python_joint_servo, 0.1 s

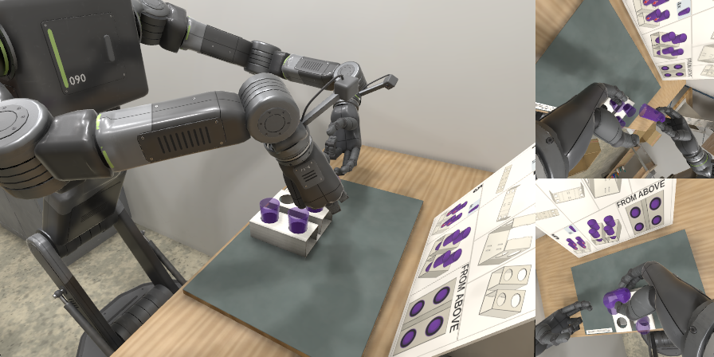R joints 76 13 -70 61 -99 67 -86, 598 49 1030, -21 81 -55, 66 -30 -69, 26, tips 15 25 124, 24 66 126, 6 67 125, -10 43 56, -22 42 51. L joints 55 47 -53 71 116 -65 84, 558 189 1020, 0 -100 0, -34 0 94, 72, tips 15 -3 124, 23 -90 126, 6 -90 125, -10 -40 66, -21 -39 60. Torso joints 368. Base. Camera 789 -456 1359, -46 73 -52, 85 52 -3
right.servo_j([1.320, 0.235, -1.225, 1.062, -1.730, 1.176, -1.509])
right.gripper.move(0.026)
right.move_thumb(0.015, 0.025, 0.124)
right.move_index(0.024, 0.066, 0.126)
right.move_middle(0.006, 0.067, 0.125)
right.move_ring(-0.010, 0.043, 0.056)
right.move_little(-0.022, 0.042, 0.051)
left.servo_j([0.952, 0.816, -0.933, 1.239, 2.031, -1.132, 1.471])
left.gripper.move(0.072)
left.move_thumb(0.015, -0.003, 0.124)
left.move_index(0.023, -0.090, 0.126)
left.move_middle(0.006, -0.090, 0.125)
left.move_ring(-0.010, -0.040, 0.066)
left.move_little(-0.021, -0.039, 0.060)
torso.move(0.368)
base.move(0.000, 0.000, 0.000)

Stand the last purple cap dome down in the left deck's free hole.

right.servo_j([1.209, 0.308, -1.148, 1.164, -1.655, 1.092, -1.385])
right.gripper.move(0.012)
right.move_thumb(0.016, 0.043, 0.120)
right.move_index(0.023, 0.057, 0.123)
right.move_middle(0.006, 0.059, 0.122)
right.move_little(-0.021, 0.042, 0.051)
left.servo_j([0.953, 0.805, -0.940, 1.264, 2.014, -1.110, 1.501])
left.move_thumb(0.015, -0.004, 0.124)
left.move_index(0.023, -0.091, 0.126)
left.move_ring(-0.010, -0.040, 0.067)
left.move_little(-0.021, -0.039, 0.059)
